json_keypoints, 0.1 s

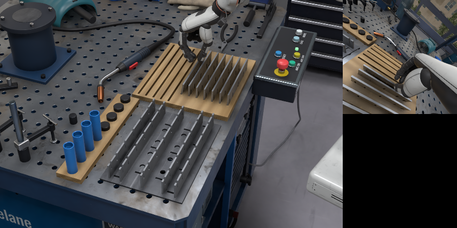R 747 -48 83, -4 -1 -100, 95 30 -4, 10, tips 21 51 177, 34 82 178, 9 82 178, -14 57 94, -31 55 84. Base. Camera -189 1246 1129, 49 -60 -63, -78 -63 0
{"arm": {"points": [751.3, -46.5, 202.5, 732.8, -52.0, 83.2, 761.0, -43.3, 82.1], "thumb": [21.1, 51.0, 176.6], "index": [33.6, 81.9, 177.9], "middle": [9.1, 81.9, 178.2], "ring": [-14.0, 56.9, 93.8], "little": [-30.6, 55.4, 84.4]}, "base": [0.0, 0.0, 0.000]}

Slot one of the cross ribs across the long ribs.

{"arm": {"points": [752.6, -46.3, 184.0, 734.4, -52.0, 64.6, 762.2, -43.3, 63.5], "thumb": [21.2, 51.3, 176.6], "index": [33.6, 81.1, 177.9], "middle": [9.1, 82.8, 178.3], "ring": [-14.0, 57.0, 93.5], "little": [-29.6, 55.3, 84.0]}, "base": [-0.2, -0.1, 0.000]}
